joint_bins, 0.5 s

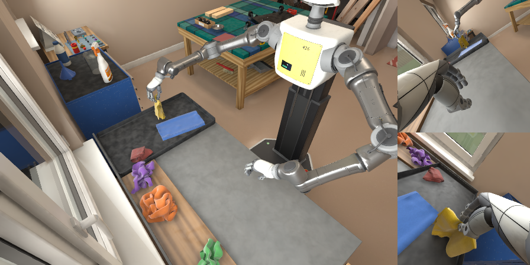R joints 27 59 -20 80 57 -54 10, 700 -572 148, 4 0 -100, 100 1 4, 1, tips 18 44 133, 24 61 135, 7 62 135, -11 58 131. L joints 50 65 -83 86 -28 31 83, 590 217 99, 7 -25 -96, -26 93 -26, 35, tips 14 -25 134, 24 -76 135, 6 -77 135, -11 -77 132. Torso joints 791. Base. Camera 1134 607 1061, -37 -59 -72, -81 59 -7

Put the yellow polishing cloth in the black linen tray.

67 129 151 170 102 165 145 0 128 128 128 128 128 128 128 128 128 128 128 128 128 127 128 127 128 129 128 86 128 128 128 128 128 128 128 128 128 128 128 128 128 128 128 128
